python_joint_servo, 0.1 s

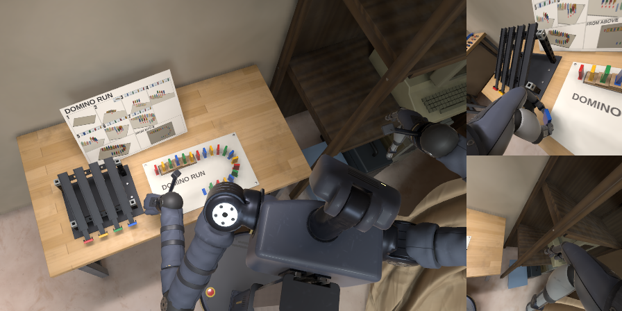R joints 4 136 43 133 119 -66 66, 350 -175 586, 0 0 -100, 100 0 0, 96, tips 15 -12 123, 21 106 124, 4 106 125, -13 107 122, -28 104 102. L joints -52 11 31 128 8 -71 80, 157 453 77, 12 -22 -97, -3 -98 21, 10, tips 15 -28 124, 15 -62 125, 7 -44 64, -9 -41 57, -21 -41 52. Torso joints 814. Base. Camera -185 245 1470, 39 -1 -92, 19 -98 9
right.servo_j([0.073, 2.376, 0.744, 2.319, 2.077, -1.143, 1.147])
right.gripper.move(0.096)
right.move_thumb(0.015, -0.012, 0.123)
right.move_index(0.021, 0.106, 0.124)
right.move_middle(0.004, 0.106, 0.125)
right.move_ring(-0.013, 0.107, 0.122)
right.move_little(-0.028, 0.104, 0.102)
left.servo_j([-0.912, 0.190, 0.544, 2.242, 0.139, -1.242, 1.390])
left.gripper.move(0.010)
left.move_thumb(0.015, -0.028, 0.124)
left.move_index(0.015, -0.062, 0.125)
left.move_middle(0.007, -0.044, 0.064)
left.move_ring(-0.009, -0.041, 0.057)
left.move_little(-0.021, -0.041, 0.052)
torso.move(0.814)
base.move(0.000, 0.000, 0.000)

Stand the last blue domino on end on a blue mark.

right.servo_j([0.072, 2.376, 0.745, 2.317, 2.078, -1.143, 1.146])
left.servo_j([-0.984, 0.183, 0.477, 2.231, 0.221, -0.914, 1.278])
left.gripper.move(0.000)
left.move_thumb(0.016, -0.038, 0.122)
left.move_index(0.017, -0.051, 0.122)
left.move_middle(0.007, -0.045, 0.062)
left.move_ring(-0.011, -0.041, 0.056)
left.move_little(-0.021, -0.042, 0.051)
